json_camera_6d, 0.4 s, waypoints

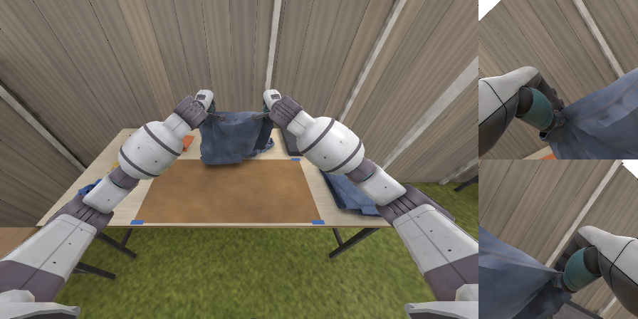R 127 -225 749, 0 17 99, 0 -99 17, 0, tips 19 43 153, 26 65 155, 5 62 153. L -135 -225 749, 0 16 99, 0 99 -16, 0, tips 21 -46 154, 33 -62 155, 5 -62 154. Base. Head 0 45. Camera 1547, 0 -71 -71
{"right": {"position": [0.127, -0.225, 0.749], "rotation": [-1.000, 0.004, 0.001, -0.004, -0.985, 0.171], "gripper": 0.000, "thumb": [0.019, 0.043, 0.153], "index": [0.026, 0.065, 0.155], "middle": [0.005, 0.062, 0.153]}, "left": {"position": [-0.135, -0.225, 0.749], "rotation": [1.000, -0.002, 0.005, 0.003, 0.987, -0.164], "gripper": 0.000, "thumb": [0.021, -0.046, 0.154], "index": [0.033, -0.062, 0.155], "middle": [0.005, -0.062, 0.154]}, "base": [0.000, 0.000, 0.000], "head": [-0.001, 0.785]}

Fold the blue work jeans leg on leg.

{"right": {"position": [0.127, -0.141, 0.755], "rotation": [-1.000, 0.005, 0.001, -0.004, -0.989, 0.145], "gripper": 0.000, "thumb": [0.024, 0.072, 0.143], "index": [0.029, 0.044, 0.147], "middle": [0.006, 0.056, 0.150]}, "left": {"position": [-0.136, -0.141, 0.756], "rotation": [1.000, -0.002, 0.004, 0.003, 0.989, -0.146], "gripper": 0.001, "thumb": [0.025, -0.074, 0.143], "index": [0.029, -0.043, 0.147], "middle": [0.006, -0.054, 0.150]}, "base": [0.000, 0.000, 0.000], "head": [-0.001, 0.784]}
